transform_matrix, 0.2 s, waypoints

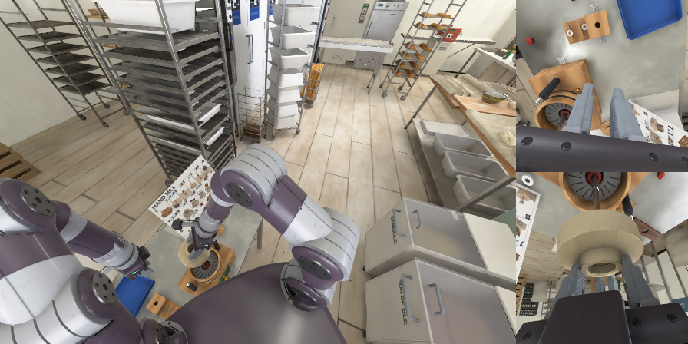R 315 100 341, 3 54 -84, -100 2 -2, 50. L 331 278 280, 0 -1 -100, 94 34 0, 25. Base. Camera 16 -29 979, 63 -27 -73, -39 -92 0
right matrix: -0.004 -1.000 0.031 0.315 -0.838 0.021 0.545 0.100 -0.545 -0.023 -0.838 0.341; gripper: 0.050
left matrix: -0.339 0.941 -0.002 0.331 0.941 0.339 -0.005 0.278 -0.004 -0.004 -1.000 0.280; gripper: 0.025
base: 0.000 0.000 0.000

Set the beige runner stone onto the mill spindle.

right matrix: -0.005 -1.000 0.031 0.314 -0.838 0.021 0.545 0.100 -0.545 -0.023 -0.838 0.337; gripper: 0.040
